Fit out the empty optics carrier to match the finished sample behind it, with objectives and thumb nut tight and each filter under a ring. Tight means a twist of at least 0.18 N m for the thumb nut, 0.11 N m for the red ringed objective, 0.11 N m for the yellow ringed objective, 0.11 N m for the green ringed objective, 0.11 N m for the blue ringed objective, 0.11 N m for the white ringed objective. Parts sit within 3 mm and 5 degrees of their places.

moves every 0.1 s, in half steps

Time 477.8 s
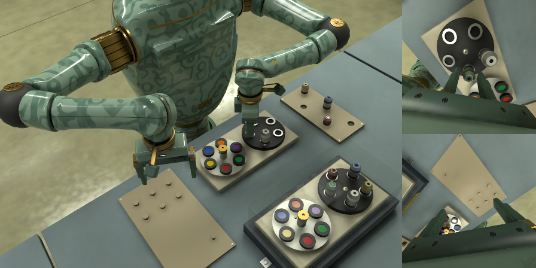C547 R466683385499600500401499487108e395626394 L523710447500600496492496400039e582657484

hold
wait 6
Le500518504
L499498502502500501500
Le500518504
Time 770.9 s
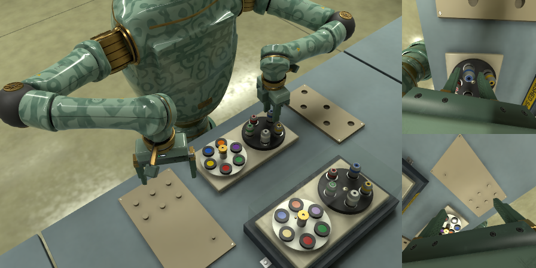C547 R466683385499600500401499487108e395626394 L540708461502600497547496412040e593664505

L499498502500440500500
L497498501499438502500
L499500502500438500500
L500500500500440500500
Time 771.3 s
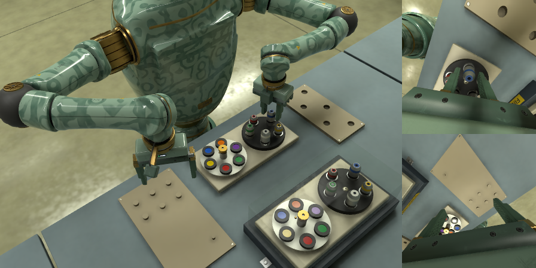C547 R466683385499600500401499487108e395626394 L539708462504600498582496443040e594660505

L500498500500440500500
L500498500498438499500
L499500502498438499500
L499498502500440500500
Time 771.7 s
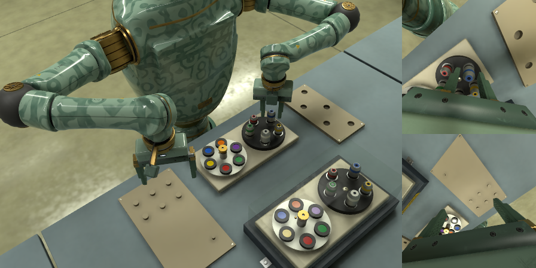C547 R466683385499600500401499487108e395626394 L538708462505600499599495486040e594657504

L500498500500440500500
L500500500500440500500
L499500502499440502500
L499498502500438500500
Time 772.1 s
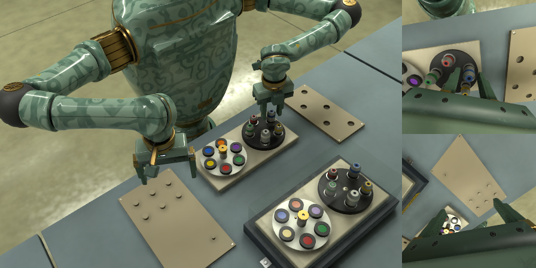C547 R466683385499600500401499487108e395626394 L537708462504600501595496531040e595653504

L499498502500438500500
L498498499498440499500
L500500500498440499500
L499500502500440500500
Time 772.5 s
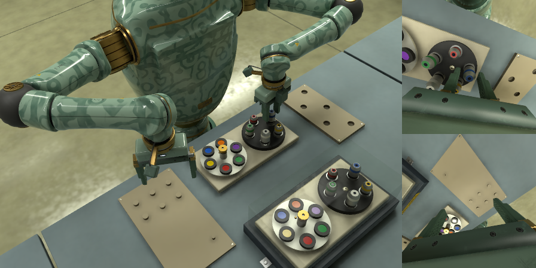C547 R466683385499600500401499487108e395626394 L536708461504600502571496571040e595649503

L499498502500440500500
L500498500500438500500
L502498501500438500500
L502500501500440500500
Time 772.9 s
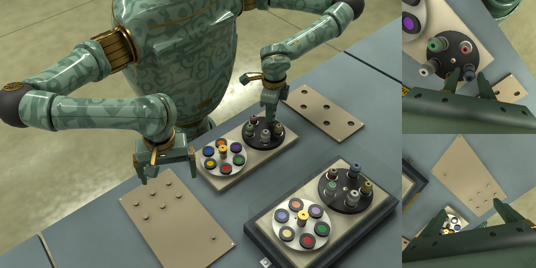C547 R466683385499600500401499487108e395626394 L535708460503600504531496595040e595646503

L500500500500450500500
L499500502500472500500
L499498502
hold
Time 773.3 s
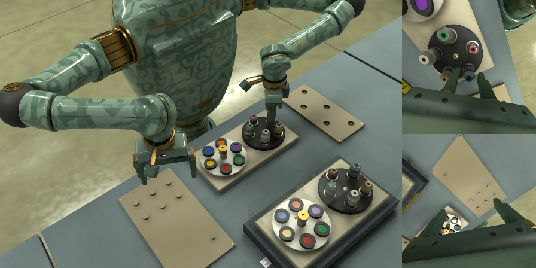C547 R466683385499600500401499487108e395626394 L536708459502600504508496600040e595644503

hold
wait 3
L500500500500500500493
hold
L500498500500500500493
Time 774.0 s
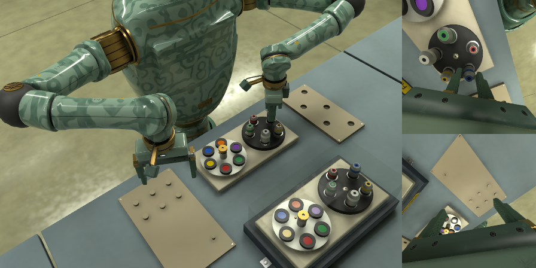C547 R466683385499600500401499487108e395626394 L536708459502600504508496600033e595644503

L499498502
L499500502500500500493
hold
L500500500500500500493
L500500500500500500504
hold
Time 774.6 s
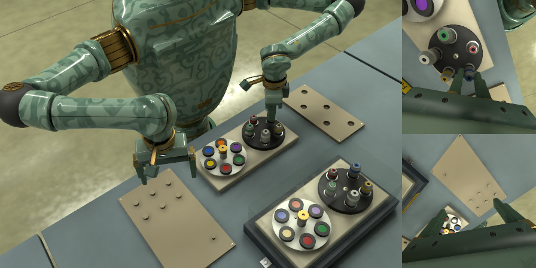C547 R466683385499600500401499487108e395626394 L536708459502600504508496600025e595644503

hold
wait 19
L499500502500512500500
L499500502500544500500
L499500502500570500500
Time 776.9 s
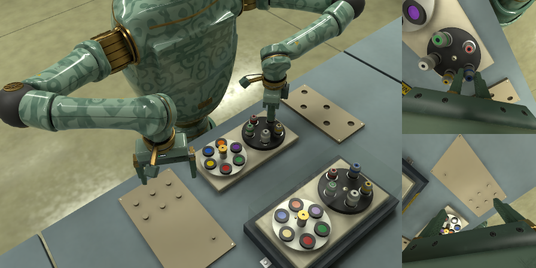C547 R466683385499600500401499487108e395626394 L536708460503600504529496595025e595645503

L499500502500578500500
L499500502500578500500
L499500502500578500500
L499498502500580500500
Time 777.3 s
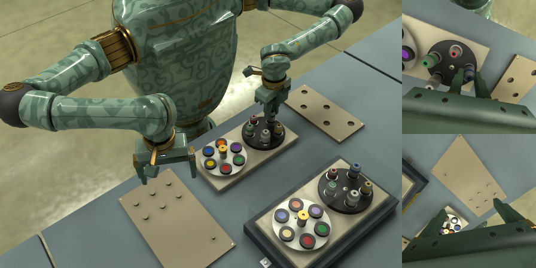C547 R466683385499600500401499487108e395626394 L536708461504600502578496563025e595649503

L499498502502580501500
L499498502502578501500
L499498502500578500500
L499498502500578500500
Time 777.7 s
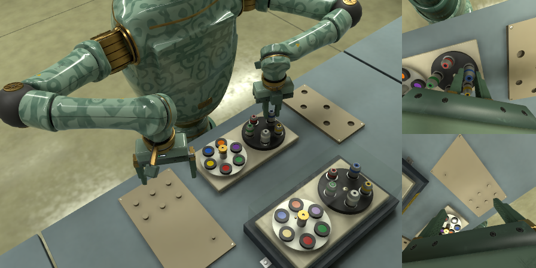C547 R466683385499600500401499487108e395626394 L537708462504600500600496508025e595653504

L499498502500578500500
L501498503500580500500
L502500501500580500500
L502500501501580498500
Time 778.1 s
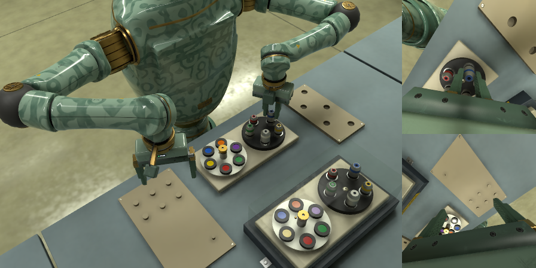C547 R466683385499600500401499487108e395626394 L539708462503600497587496450025e595657505

L502498501501578498500
L502498501500578500500
L499498502500580500500
L499498502501580498500
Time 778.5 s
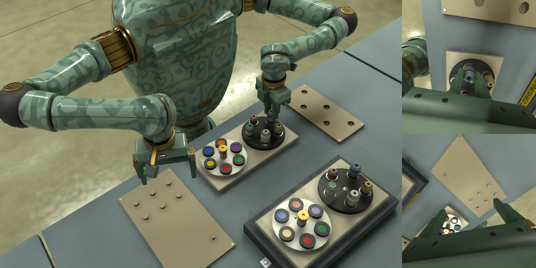C547 R466683385499600500401499487108e395626394 L540708461502600496543496410025e594661505

L499498502501578498500
L499498502502578501500
L499498502502566501500
L500500500500536500500
